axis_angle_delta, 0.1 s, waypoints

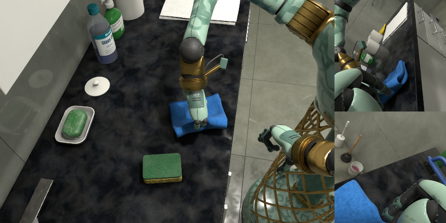R 378 -194 53, -5 -8 -100, 50 86 -9, 2, tips 12 23 104, 17 38 104, 5 38 53. L 328 -8 132, 14 -16 -98, 17 98 -14, 43, tips 13 -2 104, 13 -77 105, 6 -37 62. Camera 641 166 724, -26 -53 -81, -85 53 -7

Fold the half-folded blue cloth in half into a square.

right position: -0.2 -0.5 1.5; gripper: 0.0; thumb: 0.2 1.2 -0.3; index: -0.1 -1.0 -0.5; middle: 0.0 0.0 0.0
left position: -0.1 0.0 0.0; gripper: 4.3; thumb: 0.0 0.0 0.0; index: 0.1 0.0 0.1; middle: 0.0 0.0 0.0
